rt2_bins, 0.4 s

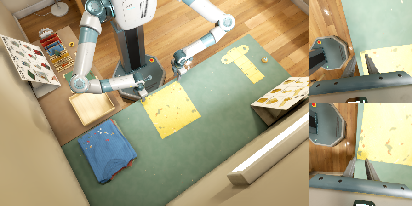R 495 -187 60, 7 1 -100, 100 2 7, 36. L 472 121 61, 6 0 -100, 100 2 6, 36. Base. Camera 1029 -388 1452, -31 18 -94, 48 88 1

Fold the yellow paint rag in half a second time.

0 128 128 129 128 128 128 183 128 128 129 128 128 128 183 128 128 128
